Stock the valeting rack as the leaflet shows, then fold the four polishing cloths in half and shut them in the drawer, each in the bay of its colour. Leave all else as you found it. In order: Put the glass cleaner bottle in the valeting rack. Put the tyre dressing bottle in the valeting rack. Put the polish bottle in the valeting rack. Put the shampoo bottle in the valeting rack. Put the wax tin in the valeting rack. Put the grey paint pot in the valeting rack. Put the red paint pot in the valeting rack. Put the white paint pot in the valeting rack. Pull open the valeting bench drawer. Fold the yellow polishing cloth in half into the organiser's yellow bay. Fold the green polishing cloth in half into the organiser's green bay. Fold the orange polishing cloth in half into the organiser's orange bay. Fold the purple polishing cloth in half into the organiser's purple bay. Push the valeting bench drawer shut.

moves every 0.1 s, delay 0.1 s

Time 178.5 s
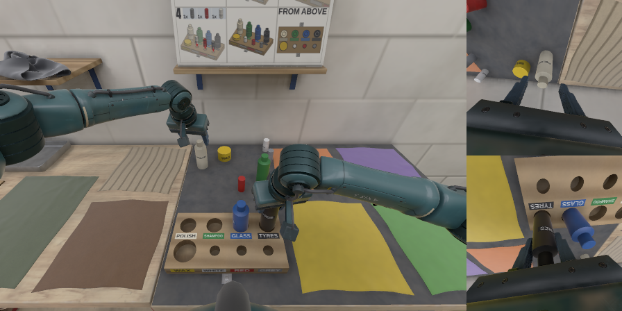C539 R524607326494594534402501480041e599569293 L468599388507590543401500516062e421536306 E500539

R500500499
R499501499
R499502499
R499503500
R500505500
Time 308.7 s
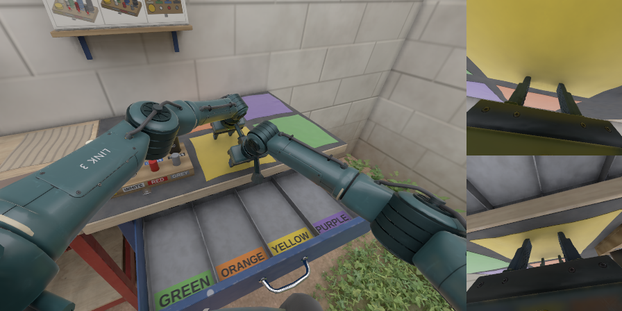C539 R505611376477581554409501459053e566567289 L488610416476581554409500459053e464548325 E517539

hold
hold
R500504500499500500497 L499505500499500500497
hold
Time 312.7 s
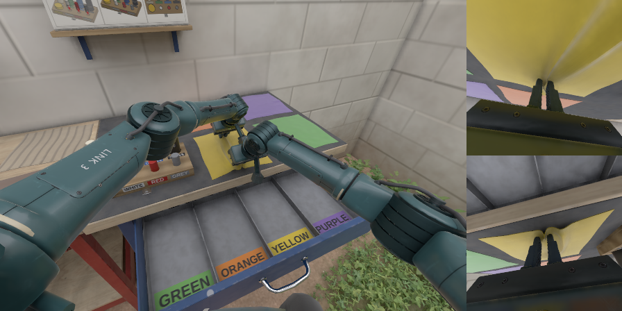C539 R506611376477581555408502460013e566567289 L488610416476581554409500460004e464549324 E517539

L499505499499500499497
R498504499499499500497
hold
hold
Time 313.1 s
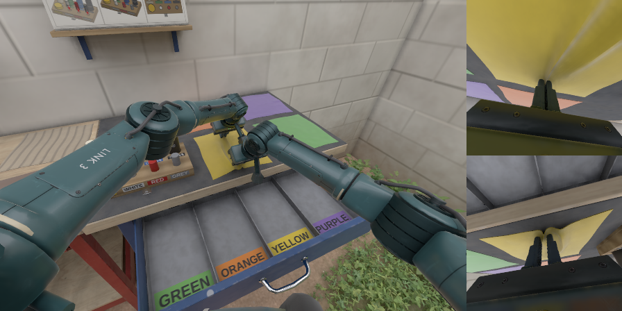C539 R506611376477581555409502459012e566567289 L488610416477581554408501460002e463548325 E517539

hold
R498504499498499500494
R498504499498499500494
L499505500
hold
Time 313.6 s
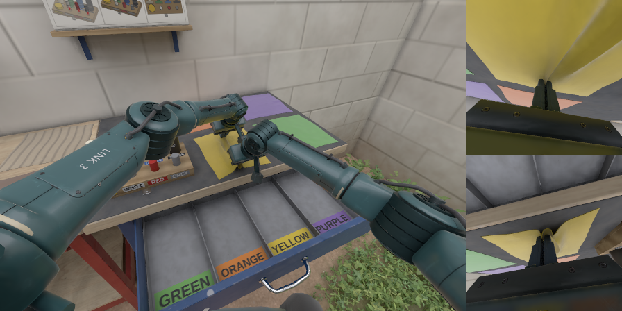C539 R505610376477581554409501459004e566567289 L488610416477581554408501460002e464548325 E517539

hold
R501501498 L499498499
R502494497 L500491498
R501485498 L500482498
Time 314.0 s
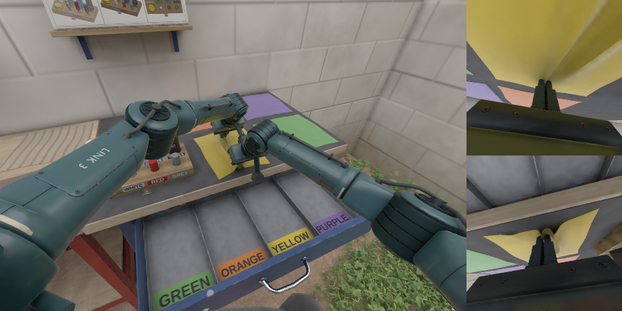C539 R505609375477581553409501459003e567566289 L488609415477582553408500460002e462547325 E517539

R501478498499500500500 L500476499499500500500e497483502
R502475497499500499500 L500476499e498482500
R503476496498500499500 L502477499499500500500
R503477496498500499500 L502477497498500499500
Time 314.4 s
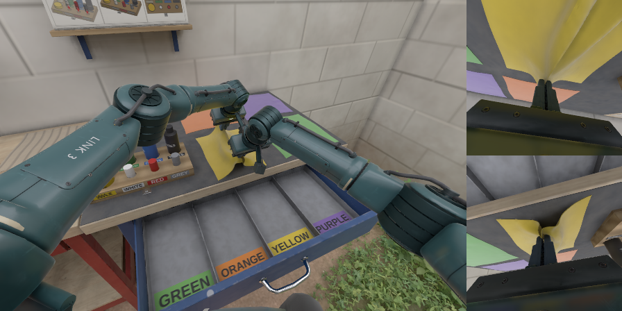C539 R506600374477582553409501459003e568563290 L489600415477582552408500460002e461541325 E517539

R502478495497500499500 L501477495497500499500
R503478495497500499500 L501478494497500499500
R503478494497500499500e503484503 L501478493498500499500
R505478492497500498500 L502478492498499498500
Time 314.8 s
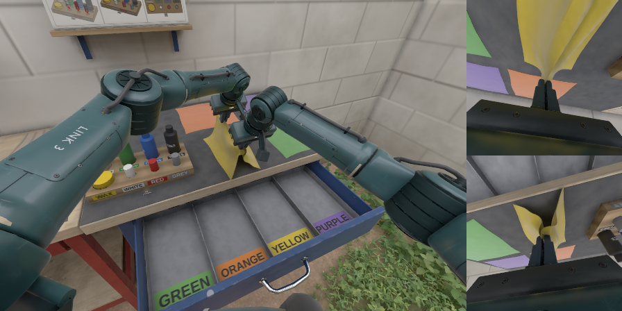C539 R507590372479584549409501459003e570556291 L490589412479585549408500460002e458534325 E517539

R506479490496500498500 L503478491497499498500
R505480489495500498500 L505479490496500498500
R504481489495500498500 L505481490495500498500
R503485490496500498500 L503486491495500499500
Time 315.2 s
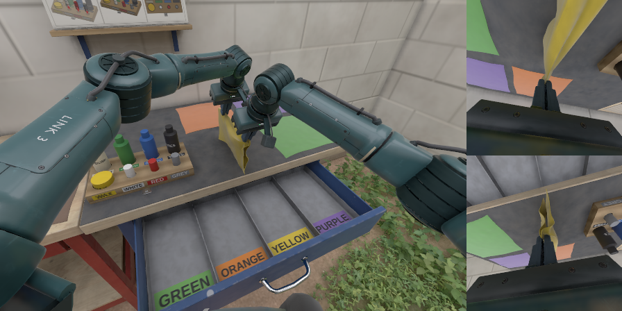C539 R509582368481587545409501459003e571551292 L491581408481587545409500459002e457530325 E517539

R502490492497500499500 L502491493497500499500
R502495495 L501496497
hold
L500500501500500500500
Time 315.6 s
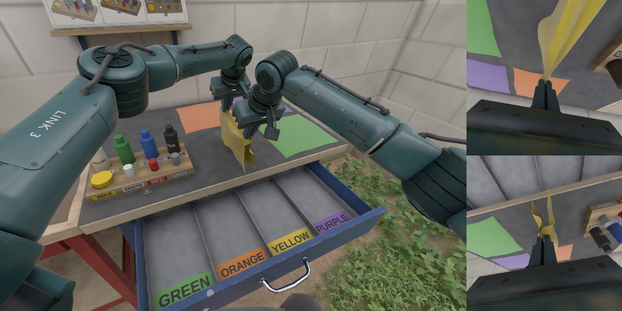C539 R510578365482589542409501459003e571549292 L492578406482589541409500459002e456527324 E517539

R500501500
L499500501500500500500
L499501501
hold
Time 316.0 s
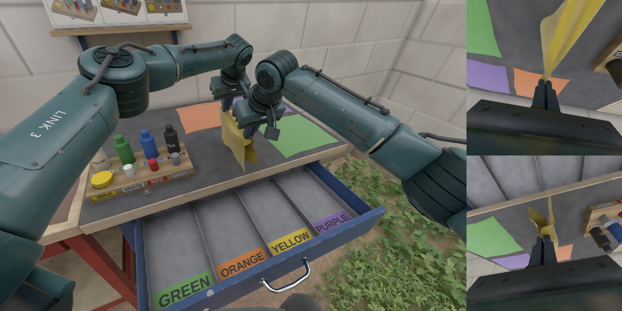C539 R510578365482589542409501459003e571549292 L492578406482589541409500460002e456527324 E517539

hold
hold
hold
hold
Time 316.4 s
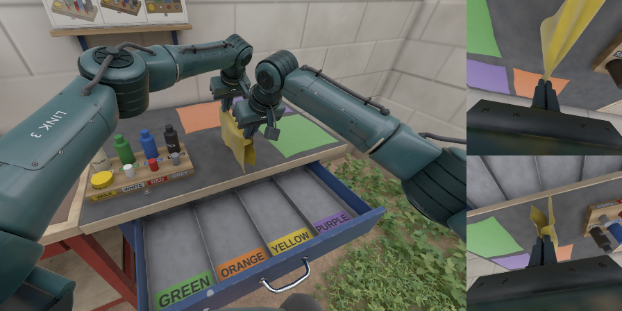C539 R510578365482589542409501459003e571549292 L492578406482589541409500460002e456527324 E517539

hold
hold
hold
hold
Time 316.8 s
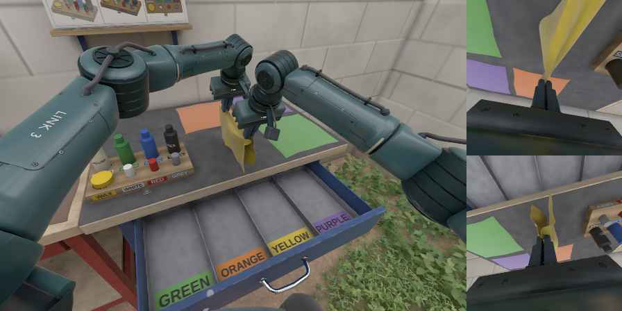C539 R510578365482589542409501459003e571549292 L492578406482589541409500460002e456527324 E517539

hold
hold
hold
hold
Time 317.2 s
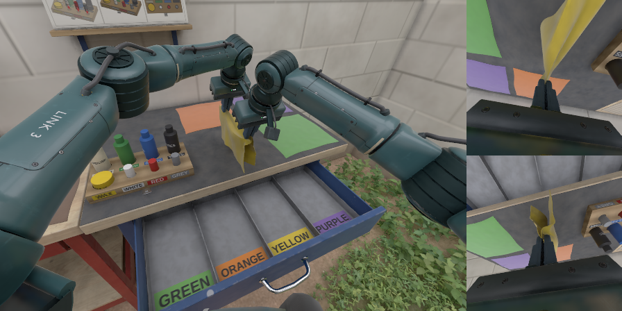C539 R510578365482589542409501459003e571549292 L492578406482589541409500460002e456527324 E517539

hold
hold
hold
R506500494498500498500 L506500495500500499500
R513500488498500497500 L513500488499500497500e497493499
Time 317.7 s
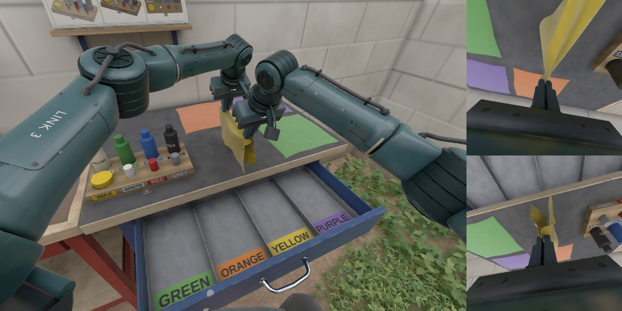C539 R510578365482589542409501459003e571549292 L492578406482589541409500460002e456527324 E517539

R520500481498500496500 L519500482498500496500
R523501476497501495500 L523500478497500495500
R525501475496501494500 L526500477497500494500
R526501476496500494500 L526500476497500494500
